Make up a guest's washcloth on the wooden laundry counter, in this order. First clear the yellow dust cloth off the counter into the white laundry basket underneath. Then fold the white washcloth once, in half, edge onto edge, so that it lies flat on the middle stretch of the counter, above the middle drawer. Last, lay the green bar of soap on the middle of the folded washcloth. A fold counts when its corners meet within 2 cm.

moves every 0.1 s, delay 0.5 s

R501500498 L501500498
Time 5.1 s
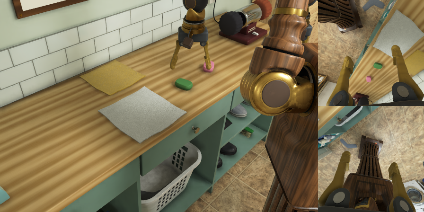C537 R607621470500600500600500499100e678549452 L526622461501600500400501501100e577523420

hold
L498500498499502501500
L496503498497504502500
L493505499495507503500e492510522
L489508499493509504500e488512525
L485510500491513505500e485513528
L482512501489516507500e484516532
L479514505488519508500e482518534
L475516509487522510500e481522536
L471518513487525510500e479525538
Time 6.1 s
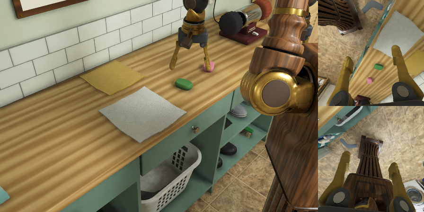C537 R607621470500600500600500499100e679549452 L525623461499600497400499505100e576523422

L468519518487527511500e477528539
L466521524487529511500e475531539
L465523530488531512500e473534539
L464525537490533512500e472537539
L464526544492535512500e471540537
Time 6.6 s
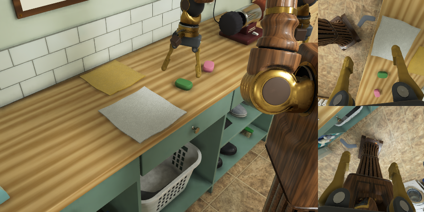C537 R607621470500600500600500499100e679549452 L518629463486598483405492530100e569526429

L465528549493536511500e470544536
L467529554495536511500e469547533
L469530557497536511500e468549530
L471530559499535511500e468550527
L473529558501534511500e468552524
